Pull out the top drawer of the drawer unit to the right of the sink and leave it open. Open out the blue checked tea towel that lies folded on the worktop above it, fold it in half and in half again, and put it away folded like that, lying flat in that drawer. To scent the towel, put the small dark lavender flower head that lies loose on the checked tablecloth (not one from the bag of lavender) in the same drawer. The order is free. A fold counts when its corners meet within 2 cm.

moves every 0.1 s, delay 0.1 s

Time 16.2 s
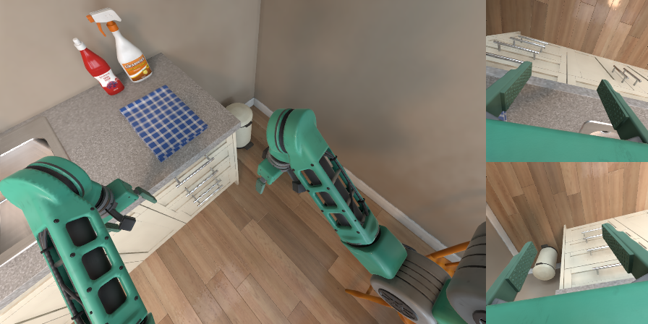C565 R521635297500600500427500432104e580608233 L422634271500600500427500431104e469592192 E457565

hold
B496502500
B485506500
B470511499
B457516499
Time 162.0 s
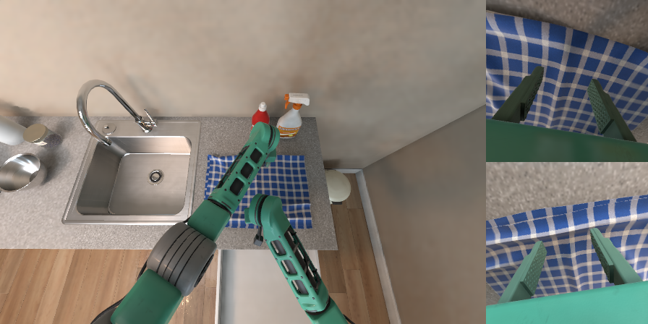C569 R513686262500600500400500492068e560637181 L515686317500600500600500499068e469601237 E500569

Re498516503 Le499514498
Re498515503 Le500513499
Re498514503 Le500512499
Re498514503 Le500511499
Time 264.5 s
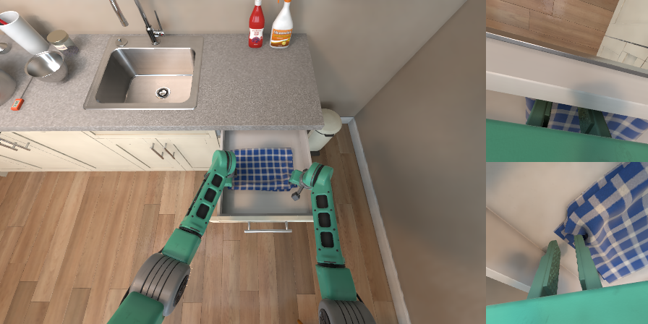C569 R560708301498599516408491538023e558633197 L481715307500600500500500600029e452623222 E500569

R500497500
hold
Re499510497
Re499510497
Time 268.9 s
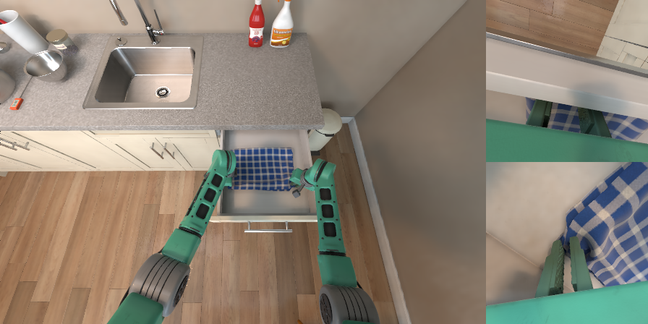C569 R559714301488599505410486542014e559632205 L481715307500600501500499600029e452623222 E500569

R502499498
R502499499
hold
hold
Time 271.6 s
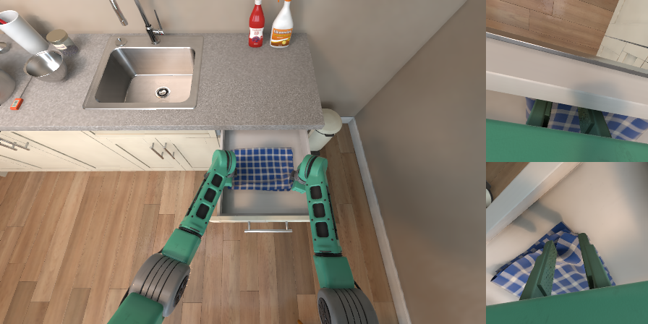C569 R557706300500600503476503403034e557630204 L481715307500600501500499600029e452623222 E500569

R498501499502469500500
R497501499502469500500
R498501500502468500500
R498501500502468500500
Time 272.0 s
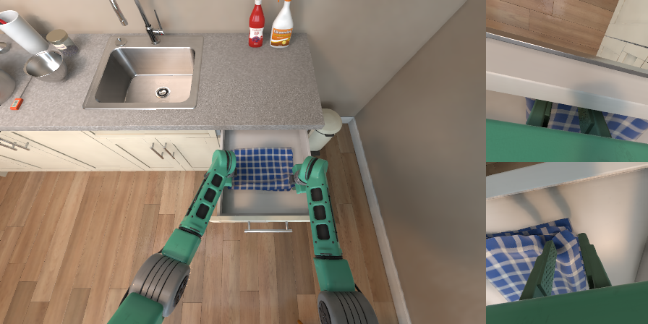C569 R556707299498600505520506402034e557630202 L481715307500600500500500600029e452623222 E500569

R497500499502469500500
R497500499502471500500
R498500500501481500500
hold
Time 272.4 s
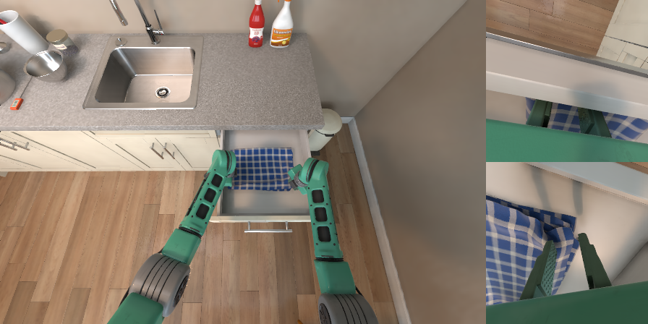C569 R555707299496600507558508419034e557630202 L481715307500600501500499600029e452623222 E500569

hold
hold
R500505500500500500500
R500510500
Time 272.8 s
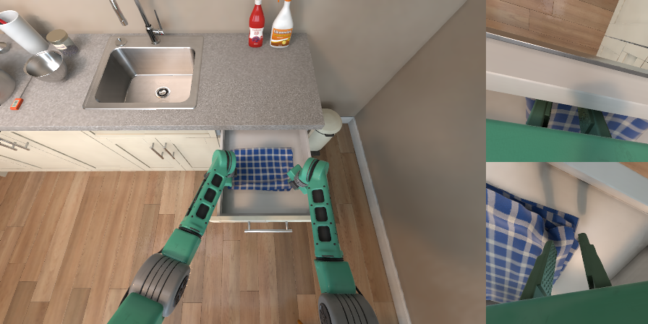C569 R555707300495600507561508421034e557630202 L481715307500600501500499600029e452623222 E500569

R500513499
R500511500
R500510499
R500509500
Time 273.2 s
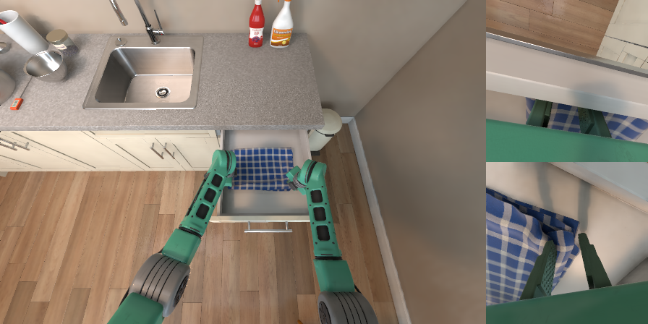C569 R555712299496600507561508421034e557631202 L481715307499600501500499600029e452623222 E500569

R500506500
R500504500
R500503499
R500503499
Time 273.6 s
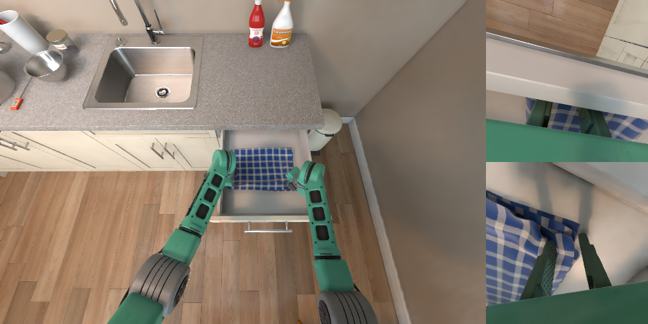C569 R555714299495600507561508421034e557631203 L481715307500600501500499600029e452623222 E500569

hold
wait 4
R500502500500500500497
R499502501499500500493
R499502501
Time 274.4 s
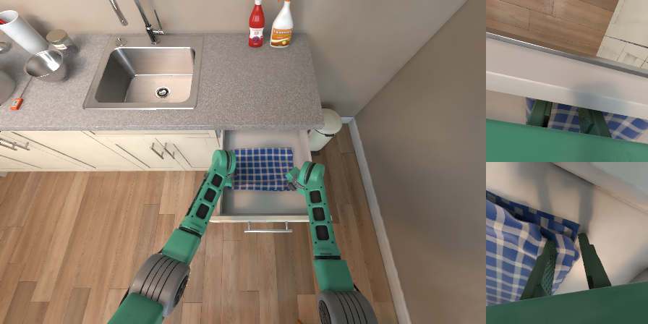C569 R555714300495600507561508421033e557631203 L481715307500600501500499600029e452623222 E500569

R499502501498500499490
R499502500496500497500
R499502499494500495500
R500500498491500493500
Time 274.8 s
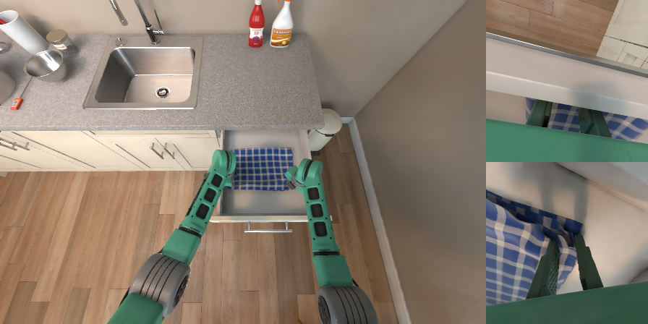C569 R555714300499600502561502421023e557630207 L481715307499600501500499600029e452623222 E500569

R501499497488500491500
R501499497486500490500
R501498497485500489500
R502498497485500489500
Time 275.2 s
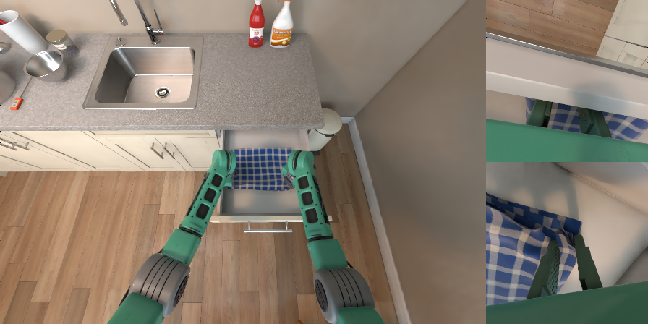C569 R555713300512598485560481422023e555626219 L481715307499600501500499600029e452623222 E500569

R502498497486500489496
R501499497486500489500
R500500498486500489500
R500500498487500490500
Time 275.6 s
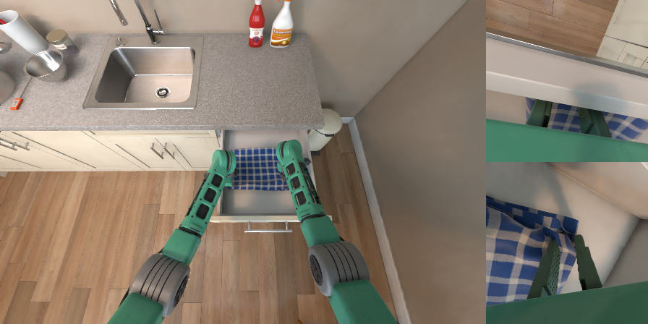C569 R555712300526591467555458428020e551617235 L481715307499600501500499600029e452623222 E500569

R501500497489500492500
R501500496492500495500
R501500495495500497500
Re498488510
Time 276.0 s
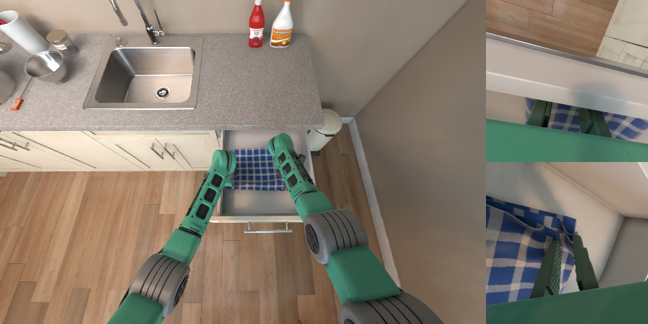C569 R556711299534584457551445434019e547606249 L481715307499600501500499600029e452623222 E500569

hold
hold
hold
R500503499502501502496
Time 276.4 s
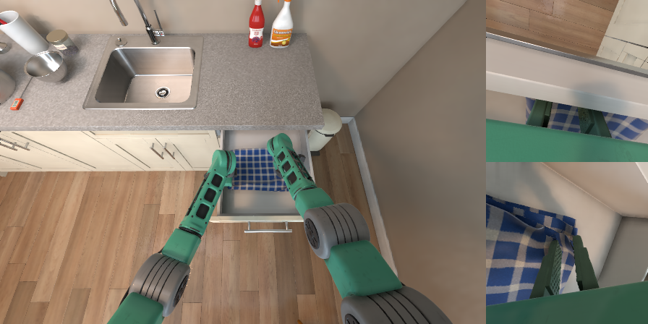C569 R556712299534583456551445434019e547605250 L481715307499600500500500600029e452623222 E500569

R500504500504501503492e506518482
R500506499505501505500
R499506500507500506500
R499506500509500507500
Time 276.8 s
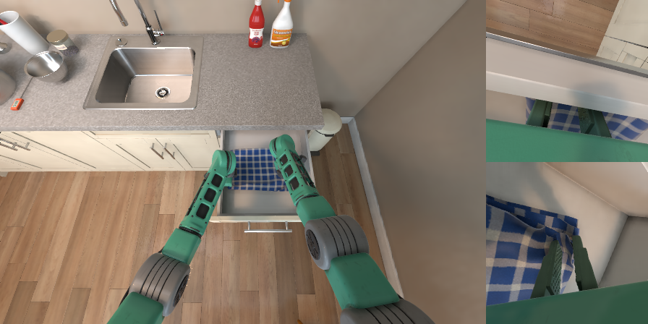C569 R555713300528588462553453430013e549612241 L481715307500600500500500600029e452623222 E500569

R499505500509500507496
R499504501510500508500
R499503501509500507500
R499503500506500505500
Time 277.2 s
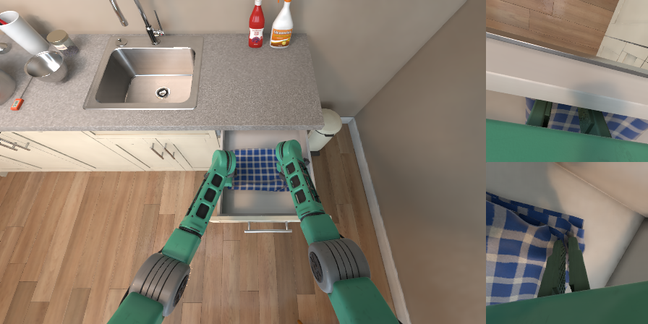C569 R555714300519595474557468425008e552620229 L481715307500600500500500600029e452623222 E500569

hold
hold
R500501499
hold
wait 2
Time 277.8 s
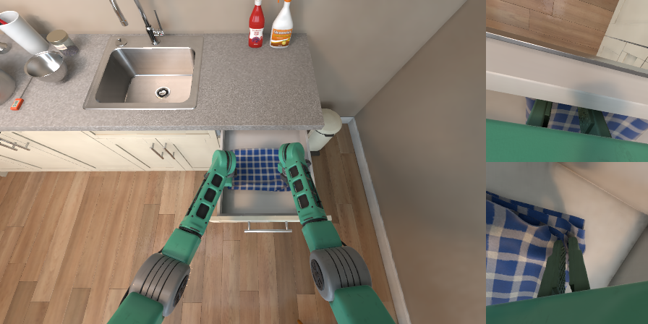C569 R555714300518595476558470424008e553621227 L481715307500600500500500600029e452623222 E500569

R501499499501500500504
R501496498501500500508
R501494499502500501500
R501493500503500503512
R501492501505500505500
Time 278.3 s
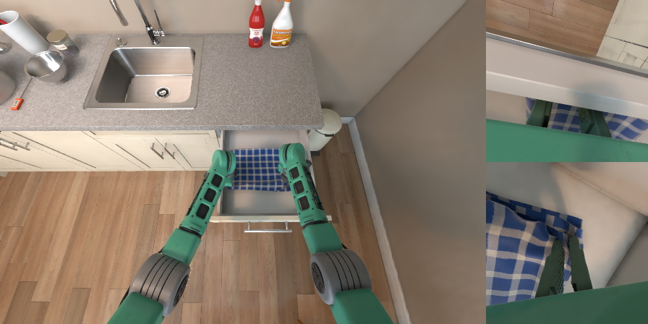C569 R555713300517596478558472423018e554622224 L481715307500600500500500600029e452623222 E500569

R502491501507501505504
R503489502509505506500
R504489504510509507504
R507491507509513506500
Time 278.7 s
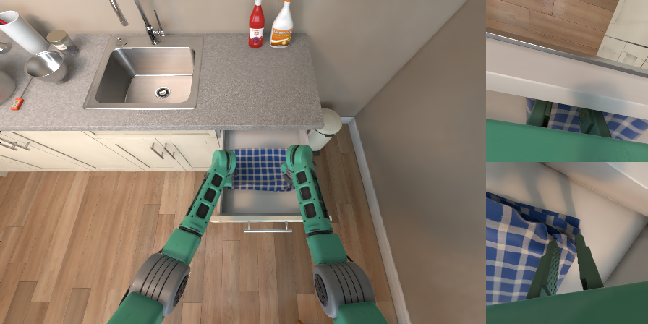C569 R556709301508599488556485418026e556626215 L481715307500600500500500600029e452623222 E500569

R507495509508514505500
R507498511507516504500
R507500510506517503500
R506501509503517501500
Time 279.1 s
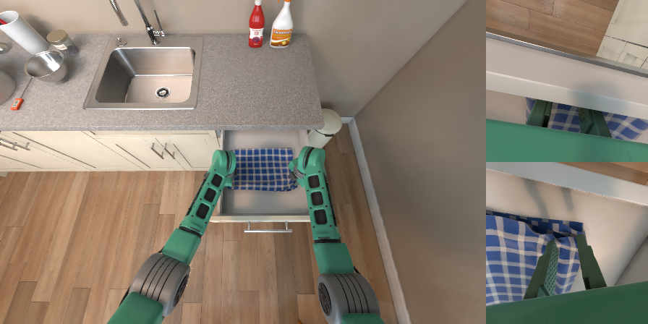C569 R559707304500600498538498408028e558627213 L481715307500600500500500600029e452623222 E500569

R505502507501516500500
R503502505500510500500
R501501501500504500500
hold
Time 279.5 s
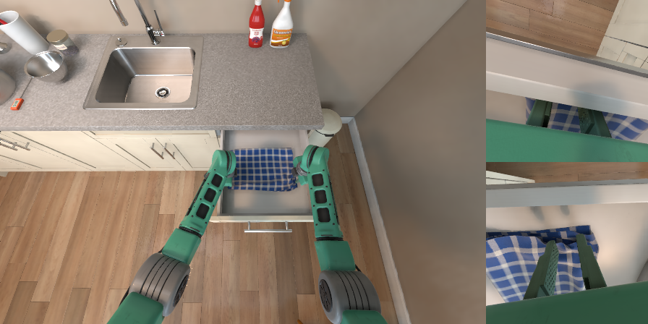C569 R560707307500600500521500402028e558627214 L481715307500600500500500600029e452623222 E500569

hold
R500500500
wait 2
R500502503500504500500
R501503506500508500500
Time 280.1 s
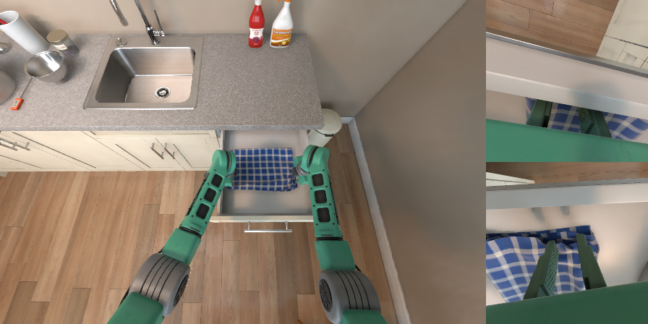C569 R560707307500600500521500402028e558627215 L481715307500600500500500600029e452623222 E500569

R501503508500510500500
R501502507500510500500
R501503507501510500500
R501503507501509500500
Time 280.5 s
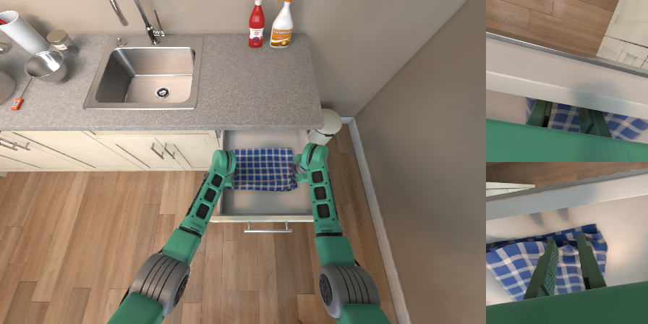C569 R561708310500600500507500400028e558626218 L481715307500600500500500600029e452623222 E500569

R501502505
R500500502500502500500
hold
hold
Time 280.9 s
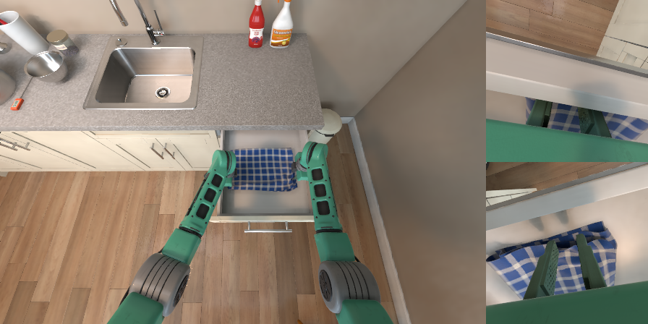C569 R561709312500600500500500400028e558625219 L481715307500600500500500600029e452623222 E500569

hold
R500501496499504500503
R500503492499509500503
R499505489498511500503
R499506490498510500503
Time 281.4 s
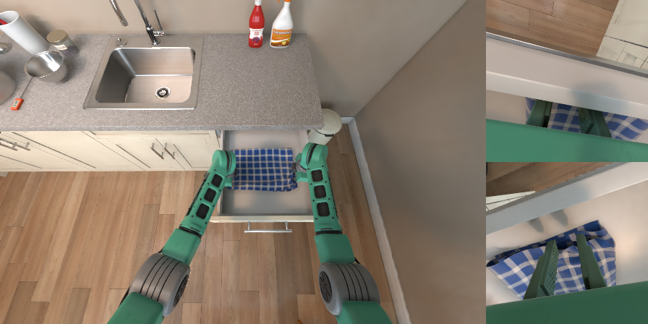C569 R561710309500600499490499400031e558626218 L481715307500600500500500600029e452623222 E500569

R500508494499507500500
R500509497
R500509499
R500507500
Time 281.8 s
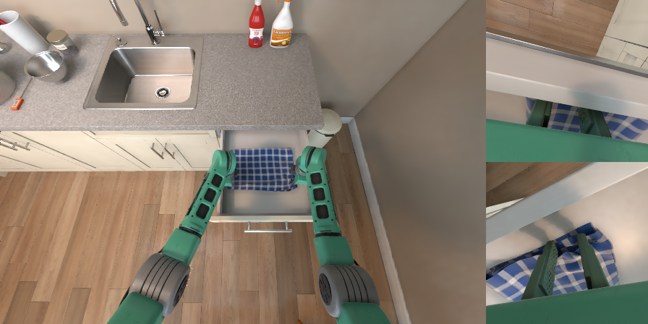C569 R561713308500600498484498401031e558627217 L481715307500600500500500600029e452623222 E500569

R500506500
R500506499499500500497
R500504500
R500504500
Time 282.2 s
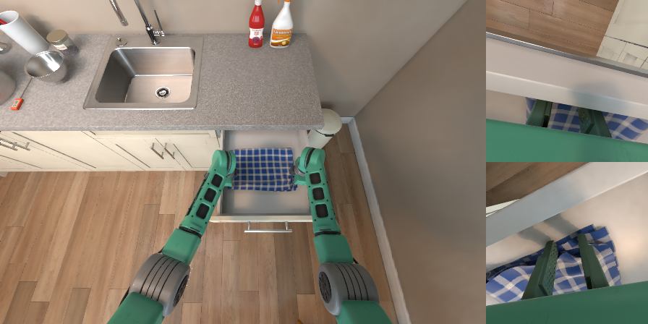C569 R561715308500600497484497401031e558626219 L481715307500600500500500600029e452623222 E500569

R500504499500500500496
hold
R500503498
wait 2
R500503498498500500500
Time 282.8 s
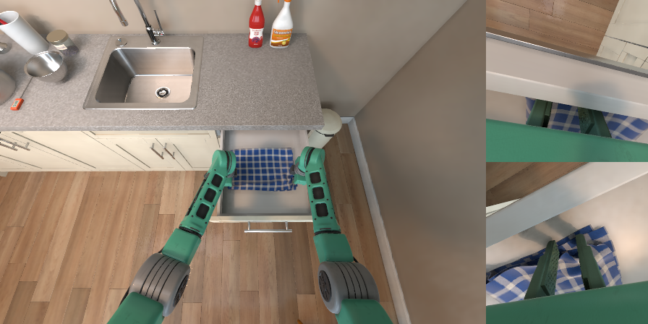C569 R561715308499600497484497401027e558626219 L481715307500600500500500600029e452623222 E500569

R500503499496500500500
R500503499496500500500
R500502498498499500507
R501502496500495500500
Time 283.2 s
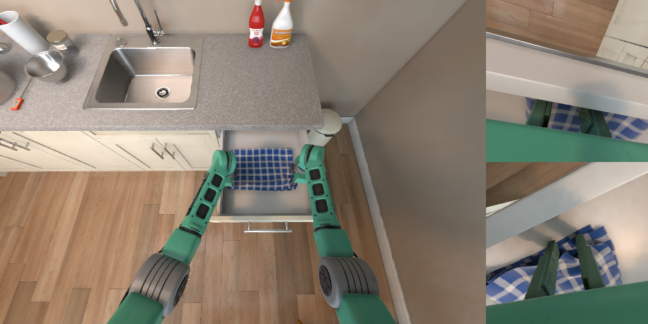C569 R561715308499600493485493401027e558625222 L481715307500600500500500600029e452623222 E500569

R502502495501490500512
R502502495501488500500
R502502495500488500511
R502502495500489499500
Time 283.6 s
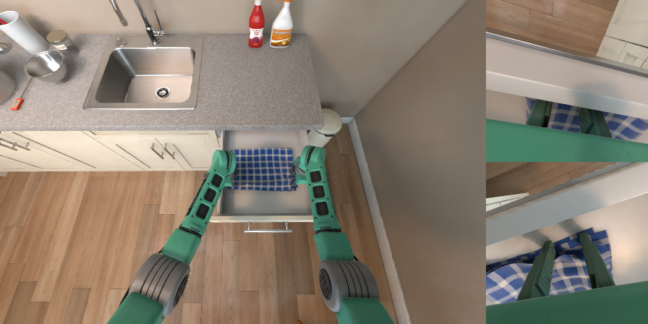C569 R561714308500600495499495400042e558626219 L481715307500600500500500600029e452623222 E500569

R502503494500491499500
R501503495500494500500
hold
hold
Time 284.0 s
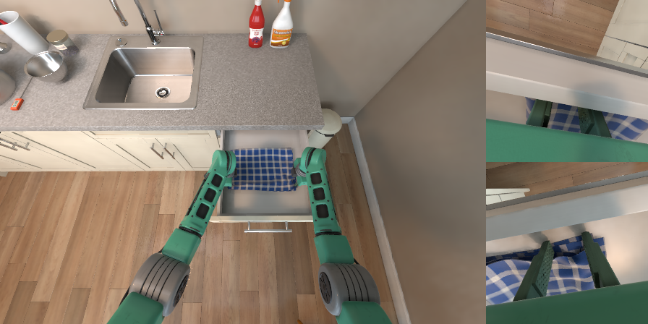C569 R562714307500600496508496400044e558626218 L481715307500600500500500600029e452623222 E500569

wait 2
R500499497
R500495497499501499490
R501494498501502497490
R502493500503504495473
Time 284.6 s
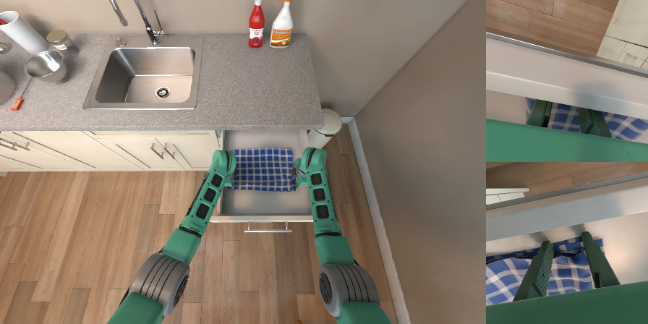C569 R562713306501600496507495400044e558627217 L481715307500600500500500600029e452623222 E500569

R503496498504505494500
R503498497503505495500
R502500497502503497500
R501501497
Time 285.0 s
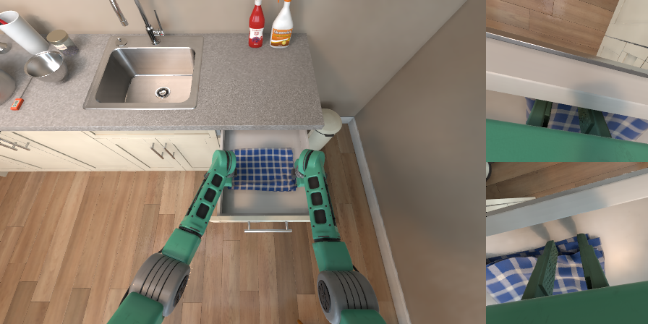C569 R563712305508600500500500400023e557628213 L481715307500600500500500600029e452623222 E500569

R500502496
R500503495
R500502495
R500502496
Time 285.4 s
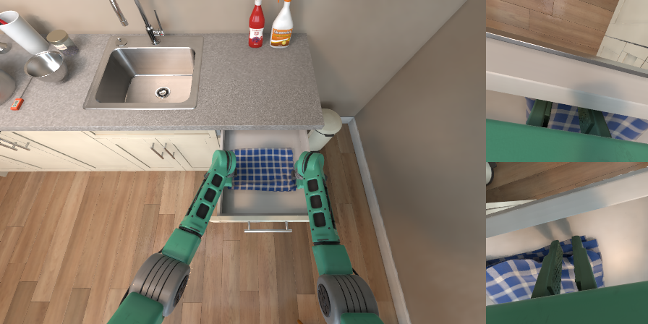C569 R563713304509600500500500400017e557629211 L481715307500600500500500600029e452623222 E500569

R500501498
hold
hold
R499503499
R499506499500500501500
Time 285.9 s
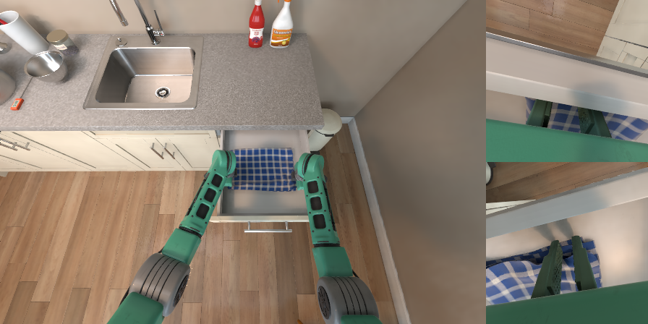C569 R563713303509600500500500400017e557629210 L481715307500600500500500600029e452623222 E500569

R497506499
R496504500500500501500
R494502500
R493501499
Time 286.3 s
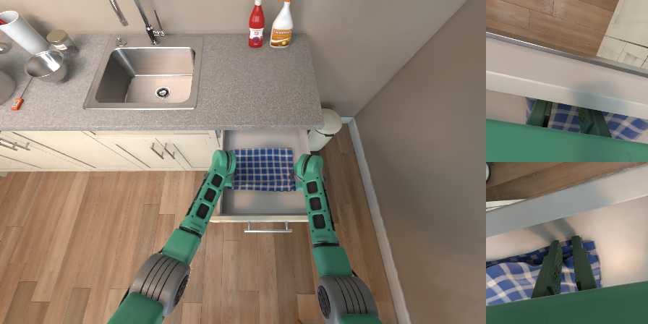C569 R562715303507600500500500400017e557629211 L481715307500600500500500600029e452623222 E500569

R492500499
R493501499
R496501500
R498501500
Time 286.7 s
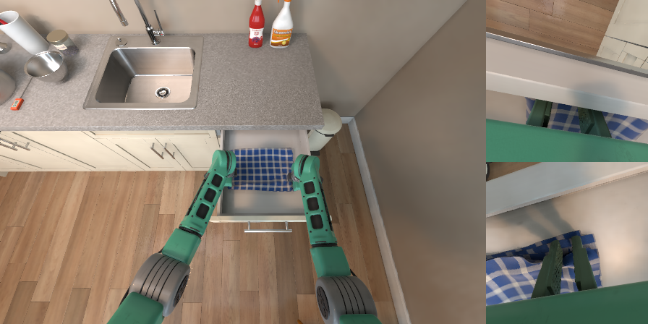C569 R559715303507600500500500400017e557629211 L481715307500600500500500600029e452623222 E500569

R499501500
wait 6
R500501499
hold
hold
R500501499500500500494
hold
hold
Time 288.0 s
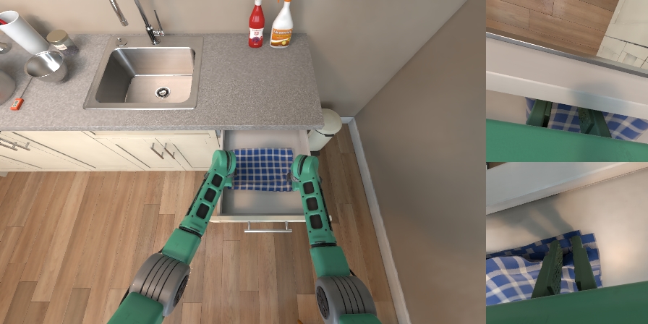C569 R559716303507600501500501400017e557629211 L481715307500600500500500600029e452623222 E500569

hold
hold
hold
hold
hold
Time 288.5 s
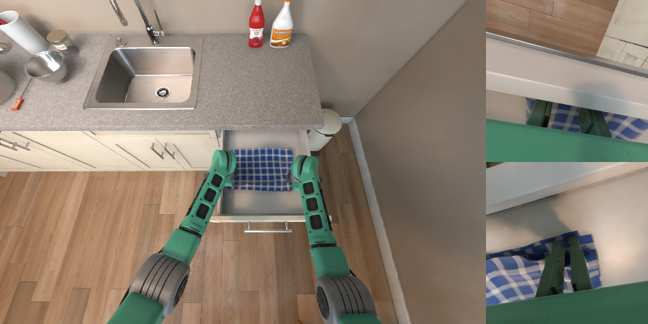C569 R559716302507600500500500400011e557629211 L481715307500600500500500600029e452623222 E500569

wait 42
R499500500500500500497
hold
hold
R500501499
hold
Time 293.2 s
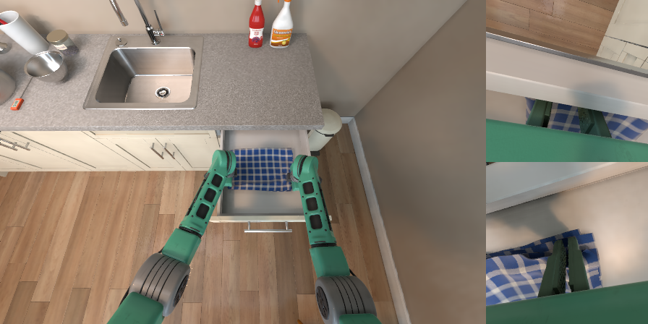C569 R559716303507600500500500400005e557629211 L481715307500600500500500600029e452623222 E500569

hold
R500500500500500500497
hold
hold
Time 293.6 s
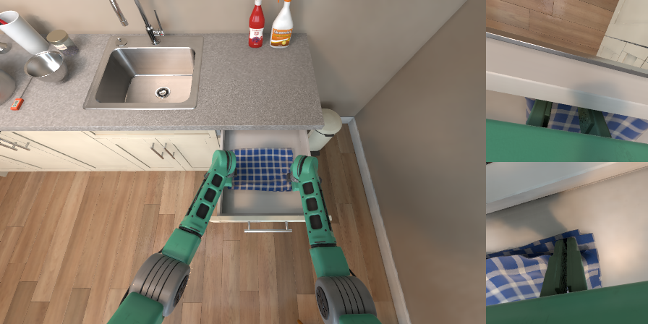C569 R559716302507600500500500400002e557629211 L481715307500600500500500600029e452623222 E500569

R500501500
hold
R500501499
R500501499
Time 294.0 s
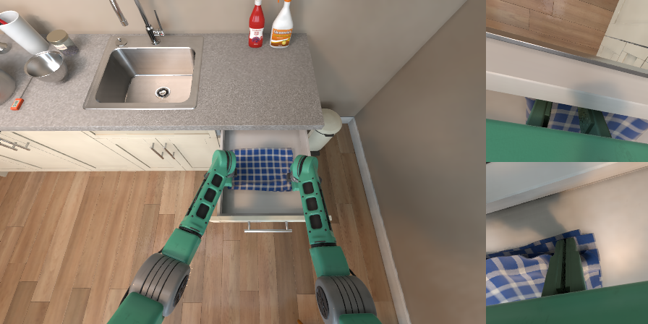C569 R559716303507600500500500400002e557629211 L481715307500600500500500600029e452623222 E500569

hold
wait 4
R500499500
R501498499500501500500
R501498497500504500500
